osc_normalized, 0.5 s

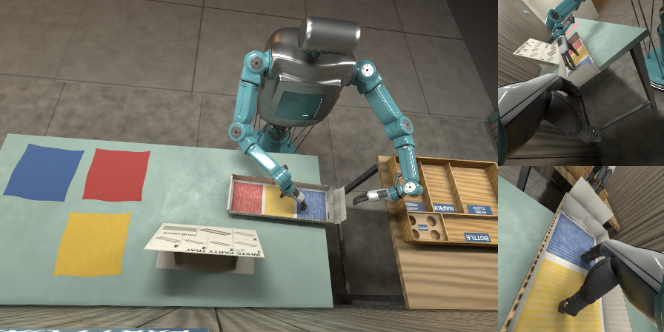R 551 -4 815, 7 -1 -100, 43 90 2, 96, tips 16 -9 122, 21 105 124, 4 107 126. L 551 340 878, 0 -5 -100, -11 99 -5, 85, tips 15 2 125, 21 -96 126, 4 -100 126. Base. Camera 960 -376 2076, -42 11 -90, 0 99 13

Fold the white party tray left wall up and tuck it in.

[0.000, 0.000, 0.000, 0.000, 0.000, 0.000, -0.78, 0.000, 0.000, 0.000, 0.000, 0.000, 0.000, 0.000, 0.000, 0.000, 0.061, -0.219, 0.027, -0.053, -0.005, -0.041, 0.16, 0.001, -0.116, 0.001, -0.001, 0.102, 0.001, 0.001, 0.112, 0.001, 0.000, 0.000, 0.000]
